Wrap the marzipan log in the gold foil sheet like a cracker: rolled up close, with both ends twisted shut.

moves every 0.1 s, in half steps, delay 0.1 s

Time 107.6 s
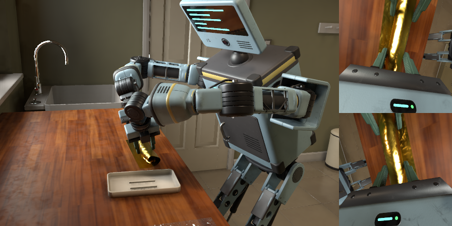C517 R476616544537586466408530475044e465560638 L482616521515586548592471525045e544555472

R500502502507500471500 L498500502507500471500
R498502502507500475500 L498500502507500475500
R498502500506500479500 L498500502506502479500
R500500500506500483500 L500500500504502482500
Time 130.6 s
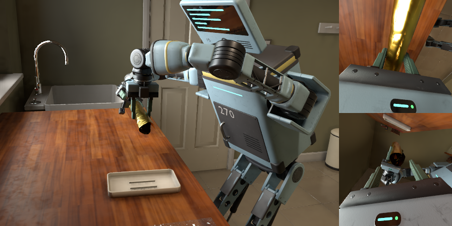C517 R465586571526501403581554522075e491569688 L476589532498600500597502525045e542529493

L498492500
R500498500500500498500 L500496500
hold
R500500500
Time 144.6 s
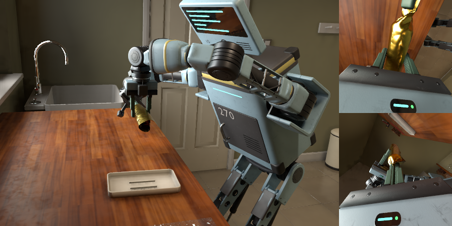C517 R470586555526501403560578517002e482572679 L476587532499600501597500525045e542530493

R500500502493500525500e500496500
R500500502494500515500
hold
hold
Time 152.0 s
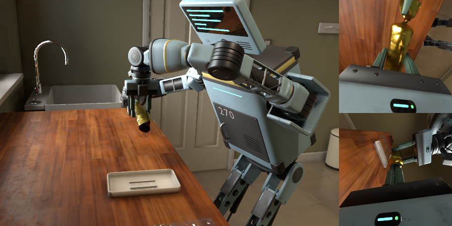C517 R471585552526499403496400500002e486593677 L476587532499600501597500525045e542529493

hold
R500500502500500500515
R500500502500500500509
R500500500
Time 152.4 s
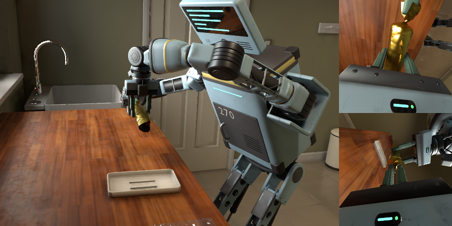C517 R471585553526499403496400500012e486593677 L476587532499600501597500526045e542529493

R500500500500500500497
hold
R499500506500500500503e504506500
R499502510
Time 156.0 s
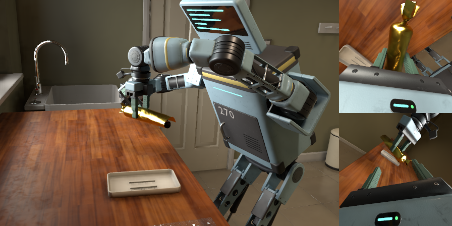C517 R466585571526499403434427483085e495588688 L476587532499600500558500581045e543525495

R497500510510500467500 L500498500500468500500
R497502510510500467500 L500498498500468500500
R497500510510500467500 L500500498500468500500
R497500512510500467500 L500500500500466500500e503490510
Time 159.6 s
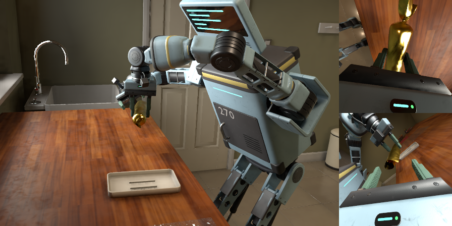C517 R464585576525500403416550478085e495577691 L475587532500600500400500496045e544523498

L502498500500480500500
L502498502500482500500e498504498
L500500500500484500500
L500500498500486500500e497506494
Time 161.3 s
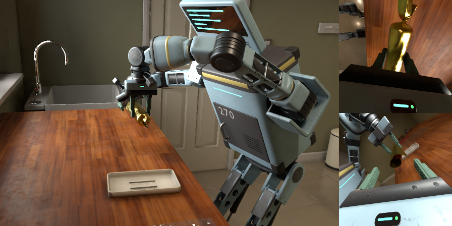C517 R465585570525500403414546478096e493583688 L475588532500600500403500475045e544523497

R507500475497500506500
R507500475499500506500
R507500475499500506500e488510485
R507500475497500506500
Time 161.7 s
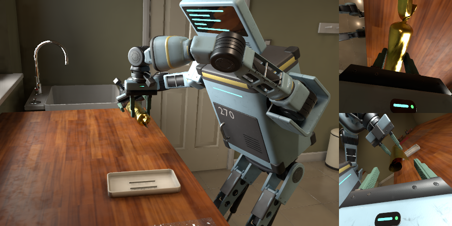C517 R467585564526500403412543477096e490586685 L475588532500600500403500475045e544523497

R507500477
R506500479500500504500
R506500481499500506500
R504498484
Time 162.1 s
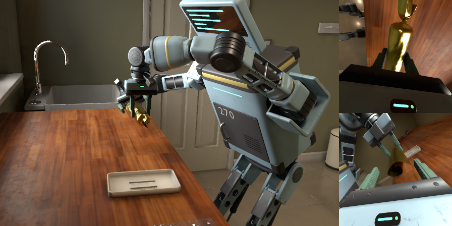C517 R468585559526500403411539476096e488589681 L475587532500600500403500475045e544523497

R503500488500500502500
R503500494
hold
hold
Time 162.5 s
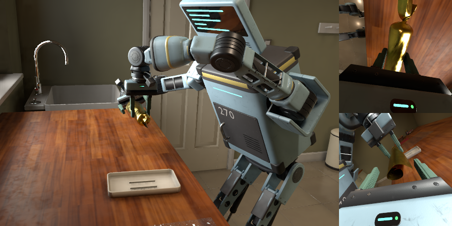C517 R469585557526500403410538476096e487590680 L475587532500600500403500475045e544523497

hold
R500500500500500500494
hold
R500500500500500500494
R500500500500500500494
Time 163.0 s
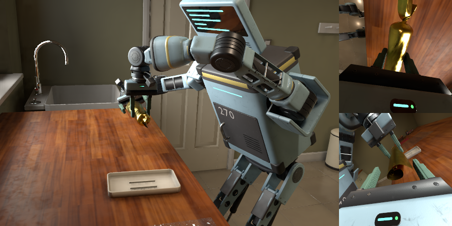C517 R469585557526500403410538476089e487590680 L475587532500600500403500475045e544523497

hold
R500500500500500500494
hold
R500500500500500500494
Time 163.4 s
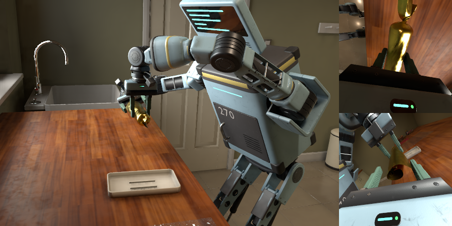C517 R469585557526500403410538476078e487590680 L475587532500600500403500475045e544523497

hold
R500500500500500500494
hold
R500498500500500500494
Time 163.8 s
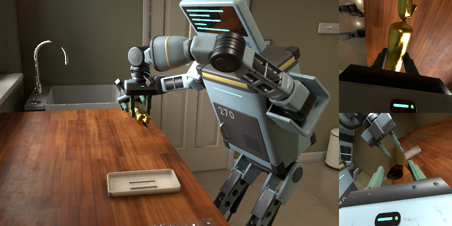C517 R469585557526500403410538476066e487590680 L475587532500600500403500475045e544523497

hold
R500500500500500500494
hold
R500500500500500500494
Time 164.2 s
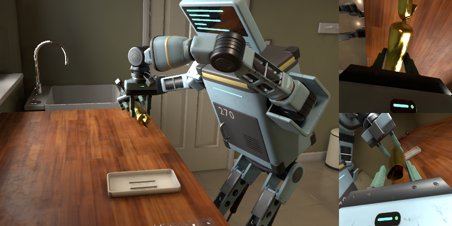C517 R469585557526500403410538476054e487590680 L475587532500600500403500475045e544523497

hold
R502500500500500500494
hold
R500500500500500500494
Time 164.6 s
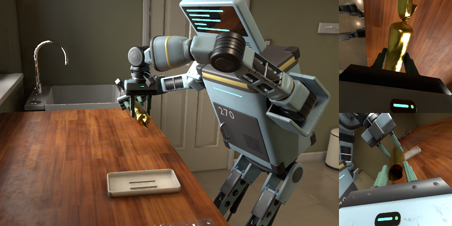C517 R469585557526500403410538476042e487590680 L475587532500600500403500475045e544523497

hold
R500500500500500500494
hold
R500500500500500500494
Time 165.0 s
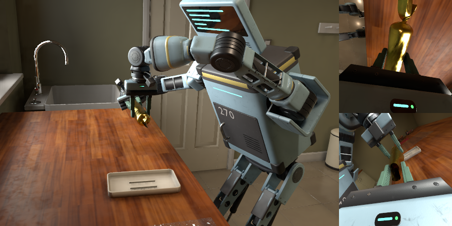C517 R469585557526500403410538476030e487590680 L475587532500600500403500475045e544523497

hold
R500500500500500500494
hold
R500500500500500500494
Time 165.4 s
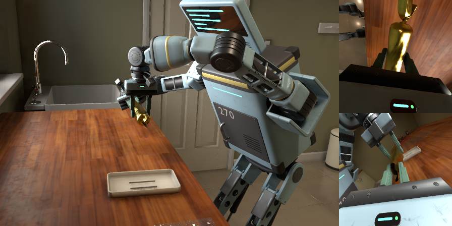C517 R469585557526500403410538476018e487590680 L475587532500600500403500475045e544523497

hold
R500500500500500500497
hold
hold
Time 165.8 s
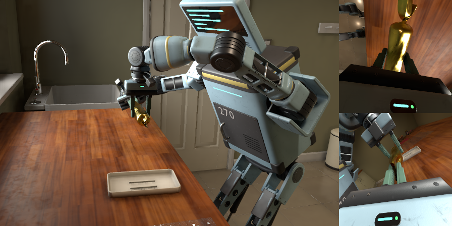C517 R469585557526500403410538476008e487590680 L475587532500600500403500475045e544523497

R500500500500500500503
hold
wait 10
R502498502500500500540
R502498502500500500540
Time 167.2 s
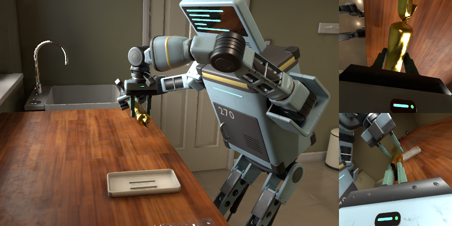C517 R469585557526500403410538476012e487590680 L475587532500600500403500475045e544523497

R500500500498500500540
R500500498498500500540
R500500500500500500540
R500500500502500500528
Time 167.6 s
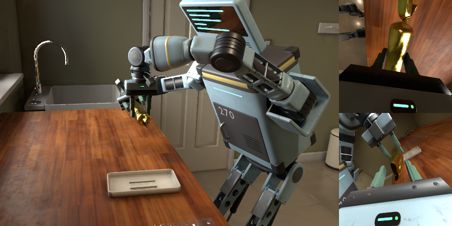C517 R469585557526499403411538476069e488590680 L475588532500600500403500475045e544523497

hold
hold
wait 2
R500500500498500502500
R500500500494500515500
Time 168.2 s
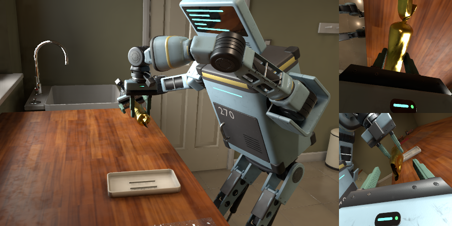C517 R469585557526500403410538476089e487590680 L475587532500600500403500475045e544523497

R500502500493500529500
R500502500489500543500
R500500500486500553500
R498500500483500561500
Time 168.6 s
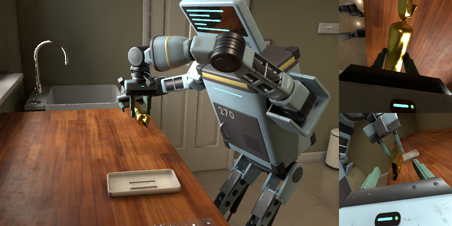C517 R469585557526500403404511474089e488593679 L475587532500600500403500475045e544523497

R500500500481500566500e505518494
R500500500480500572500
R502500500480500574500
R500502500480500572500
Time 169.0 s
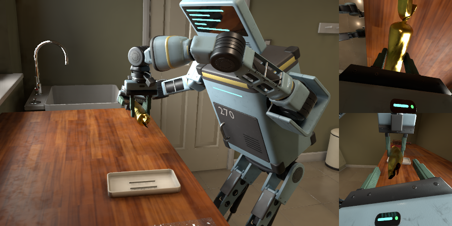C517 R469585557526500403412459477089e489598678 L475587532500600500403500475045e544523497

R500500500480500570500
R500500500483500565500
R500500500486500557500
R500500500487500545500e503514494
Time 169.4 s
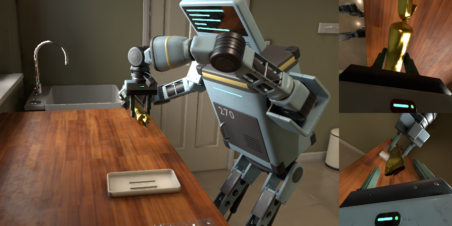C517 R469585557526500403444418485089e491604676 L475588532500600500403500475045e544523497

R500500500490500535500
R500500500494500519500
hold
R500500500500500500500
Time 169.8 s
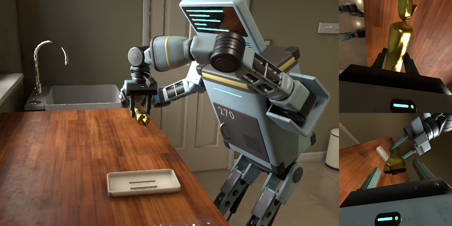C517 R469585557526499403464407491089e491606675 L475587532500600500403500475045e544523497

R500500500
hold
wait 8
R500500500500500500494
hold
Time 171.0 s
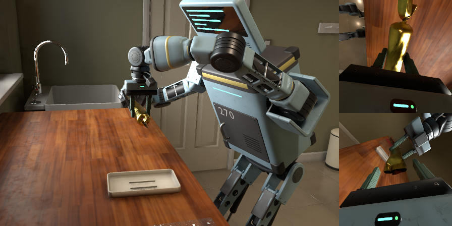C517 R469585557526499403463407491089e491605675 L475587532500600500403500475045e544523497

R500500500500500500494
R500500500500500500494
R500500500500500500494
R500500500500500500494
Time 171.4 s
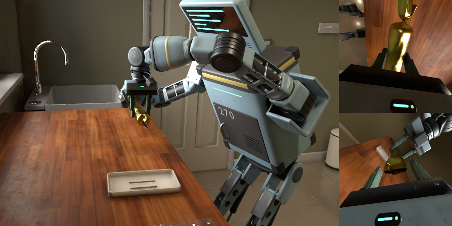C517 R469585557526499403463407491075e491605675 L475587532500600500403500475045e544523497

R502500500500500500494
R502500500500500500494
R500500500500500500494
R500500500500500500494
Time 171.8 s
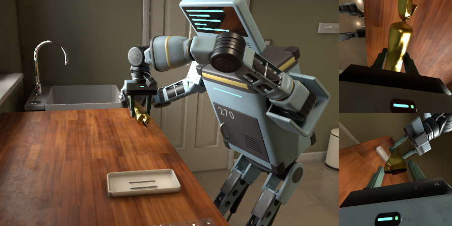C517 R469585557526499403463407491063e491605675 L475587532500600500403500475045e544523497

R500500500500500500494
R500500500500500500494
R500500500500500500494
R500500500500500500494
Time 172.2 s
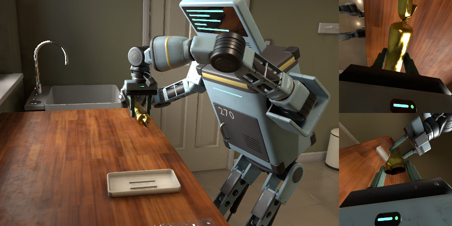C517 R469585557526499403463407491051e491606675 L475587532500600500403500475045e544523497

R500500500500500500494
R500498500500500500494
R500498500500500500494
R500500500500500500494
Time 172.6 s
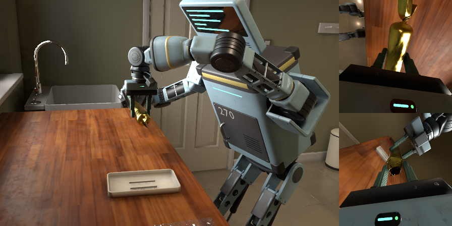C517 R469585557526499403463407491039e491605675 L475587532500600500403500475045e544523497

R500500500500500500494
R502500500500500500494
R502500500500500500494
R500500500500500500494
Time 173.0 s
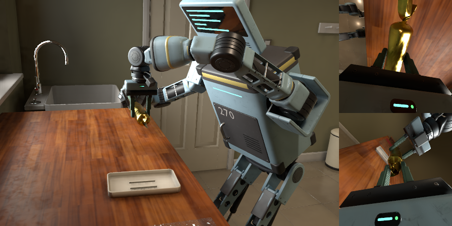C517 R469585557526499403463407491027e491605675 L475587532500600500403500475045e544523497

R500500500500500500494
R500500500500500500494
R500500500500500500494
R500500502500500500494
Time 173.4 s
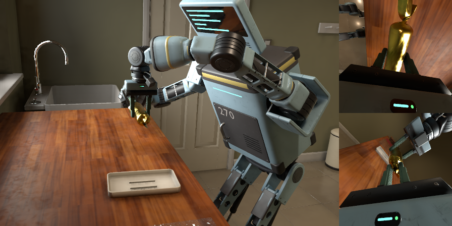C517 R469585557526499403463407491016e491606675 L475587532500600500403500475045e544523497

R500500502500500500494
R500500502500500500496
R500500500500500500497
R500500500500500500497
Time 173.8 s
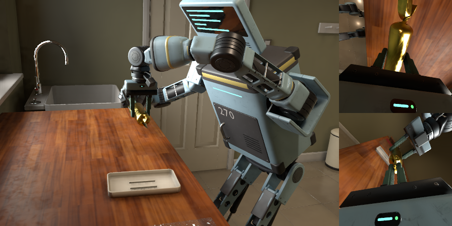C517 R469585557526499403463407491007e491606675 L475587533500600500403500475045e544523497

hold
R500500502500500500497
hold
hold
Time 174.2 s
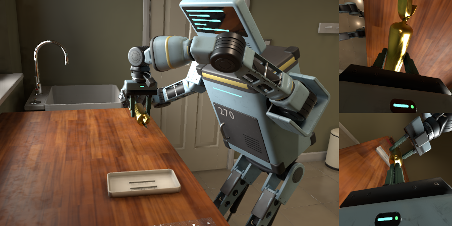C517 R469585557526499403463407491002e491606675 L475587532500600500403500475045e544523497

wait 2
R500498502503500490504
R500498500506500481500
R500498500507500475500
R500498500507500471500
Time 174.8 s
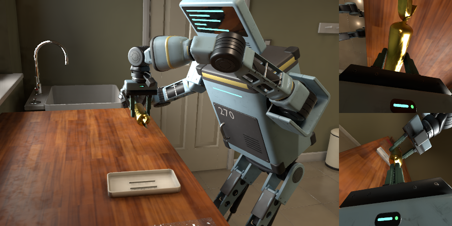C517 R469585557526500403455412488002e491604676 L475587532500600500403500475045e544523497

R500500500507500471500
R502500500507500469500
R502500500509500469500
R500500500510500467500
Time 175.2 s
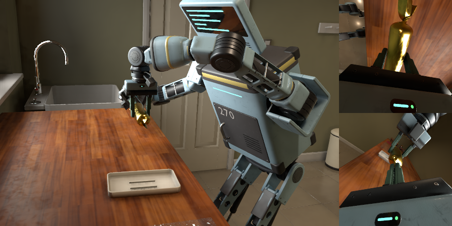C517 R469585557526499403436425483002e490602677 L475587532500600500403500475045e544523497

R500498500510500465500
R500500498510500465500
R500498498508500465500
R498500500508500465500
